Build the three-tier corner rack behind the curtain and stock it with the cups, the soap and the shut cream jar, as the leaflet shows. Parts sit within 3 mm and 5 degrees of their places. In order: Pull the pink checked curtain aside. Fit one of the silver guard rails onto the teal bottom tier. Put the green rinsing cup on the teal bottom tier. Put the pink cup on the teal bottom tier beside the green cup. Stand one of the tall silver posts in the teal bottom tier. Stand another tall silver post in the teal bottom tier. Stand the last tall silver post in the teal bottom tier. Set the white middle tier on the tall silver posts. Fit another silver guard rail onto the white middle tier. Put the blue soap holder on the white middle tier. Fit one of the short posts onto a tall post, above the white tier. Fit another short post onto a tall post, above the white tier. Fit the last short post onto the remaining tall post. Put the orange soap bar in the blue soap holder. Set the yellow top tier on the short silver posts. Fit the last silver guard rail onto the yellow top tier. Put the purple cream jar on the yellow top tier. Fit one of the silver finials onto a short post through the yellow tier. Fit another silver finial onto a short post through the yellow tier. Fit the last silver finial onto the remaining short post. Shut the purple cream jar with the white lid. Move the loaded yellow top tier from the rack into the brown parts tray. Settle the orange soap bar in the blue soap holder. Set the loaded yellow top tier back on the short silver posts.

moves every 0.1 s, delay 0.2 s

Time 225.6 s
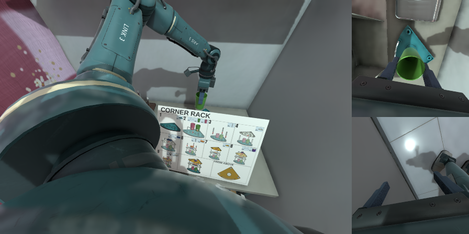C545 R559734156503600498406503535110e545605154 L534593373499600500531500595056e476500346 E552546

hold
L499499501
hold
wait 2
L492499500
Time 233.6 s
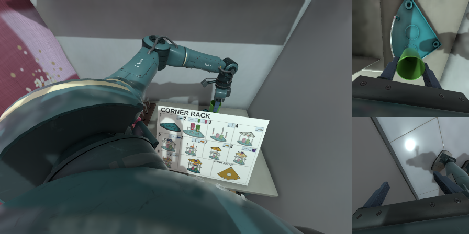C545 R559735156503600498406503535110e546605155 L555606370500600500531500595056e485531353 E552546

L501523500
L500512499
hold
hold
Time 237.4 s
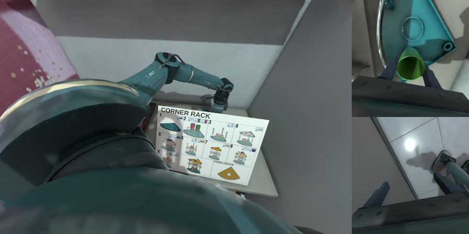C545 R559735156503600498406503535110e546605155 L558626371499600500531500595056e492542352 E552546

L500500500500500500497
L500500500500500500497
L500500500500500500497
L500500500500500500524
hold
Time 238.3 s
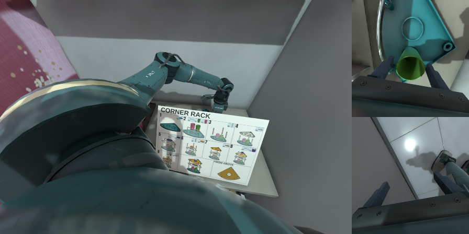C545 R559734156503600498406503535110e546605155 L558626370499600500531500595080e491541351 E552546

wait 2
L500491500
L499480501
L498467503
L496461503499500500500
L490462501499502500500
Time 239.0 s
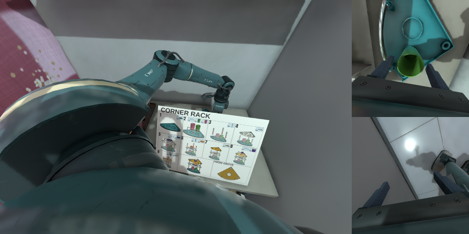C545 R559734156503600498406503535110e546605155 L558622371500600501531500595080e490539352 E552546

L481468500500504500500
L471475500500505500500
L463480500500506500500
L458482500499507501500
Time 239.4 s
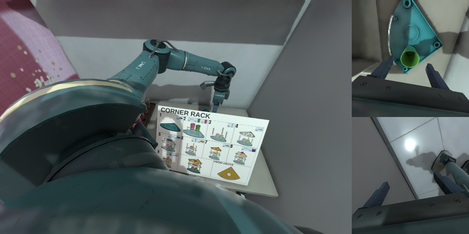C545 R559735156503600498406503535110e546605155 L553606371500600500533500594080e482532354 E552546

L457482501499507501500
L457484502500507500500
L457488501500507500500
L455492501499507501500
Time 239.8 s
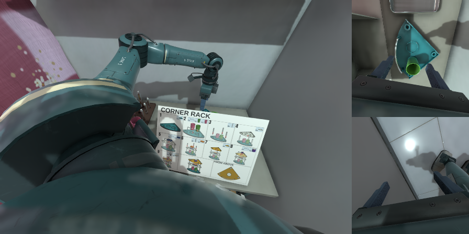C545 R559734156503600498406503535110e546605155 L536598371500600500542500591080e465529355 E552546

L455495502500507501500
L454496501500507500500
L454496500500507500500
L454497500499507501500
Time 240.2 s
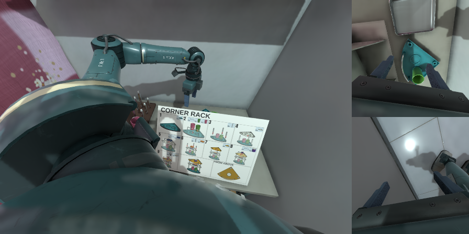C545 R559734156503600498406503535110e546605155 L518594372500600500552500586080e446530351 E552546

L454498500499506501500
L455499501500506500500
L455499500500507500500
L456501498500507501500
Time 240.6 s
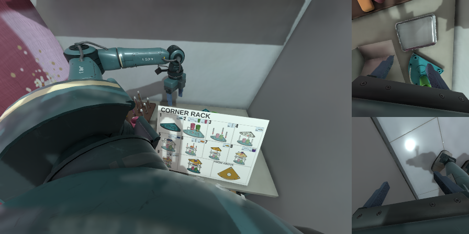C545 R559734156503600498406503535110e546605155 L498593372500600500560500580080e429534344 E552546

L456503495500507501500e471516473
L457507492500507500500e472518470
L458509491500506500500e474516469
L458511489500506501500e476512468
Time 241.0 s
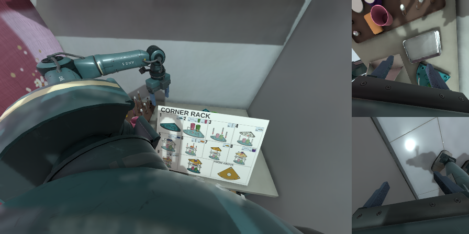C545 R559734156503600498406503534110e545605154 L479593371500600500568500573080e415539333 E552546

Re501500502 L459513487500506501500e478511466
L459513486500506500500e479510463
L461512485499506500500e482508463
Re500500500 L467510487499505500500
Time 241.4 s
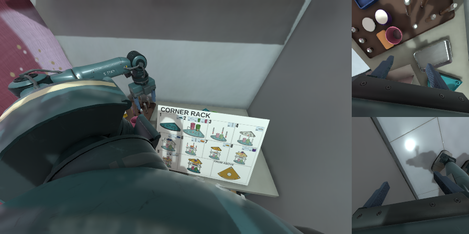C545 R559734156503600498406503535110e545605154 L461597367499600501574500567080e404545319 E552546

L477508490500504500500
L488504495
L496501499
hold
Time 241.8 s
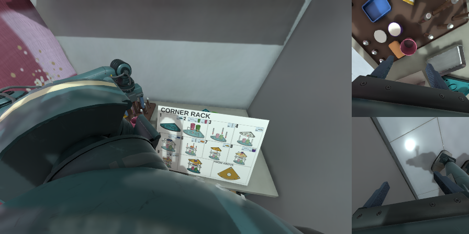C545 R559734156503600498406503535110e546605155 L447602362500600500579500561080e398549305 E552546

hold
hold
L499506501500500500492
L497514502
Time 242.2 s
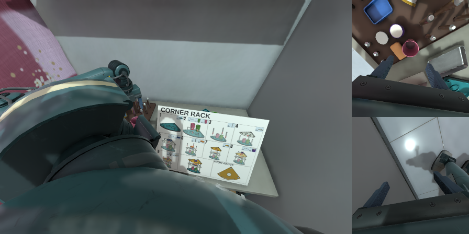C545 R559734156503600498406503535110e546605154 L446602361500600500580500561080e398549304 E552546

L496522503
L495527503
L494530502
L495530501e501504501
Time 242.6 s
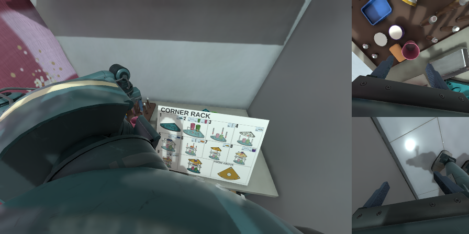C545 R559734156503600498406503535110e546605155 L445607362500600500580500561080e398549305 E552546

L497530502e502506503
Re501500501 L499528502e503505506
L500523501e503502506
L500516501e502502504
